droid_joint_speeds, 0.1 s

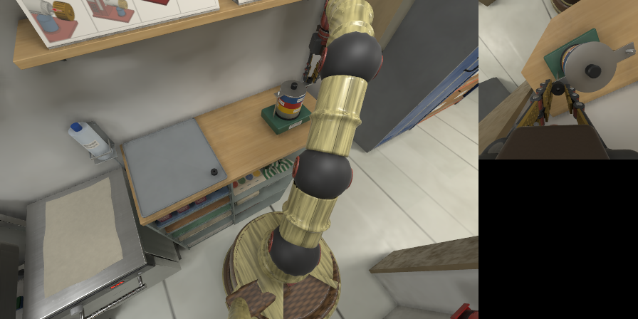R joints 42 35 8 58 1 76 162, 584 -492 229, 5 -1 -100, 41 91 1, 28. Torso joints 178. Base. Camera 37 155 775, 47 -24 -85, -46 -89 0

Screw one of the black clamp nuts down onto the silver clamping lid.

[0.00, 0.00, 0.00, 0.00, -0.01, 0.03, 0.10, 0.70, 0.000, 0.000, 0.000, 0.00]
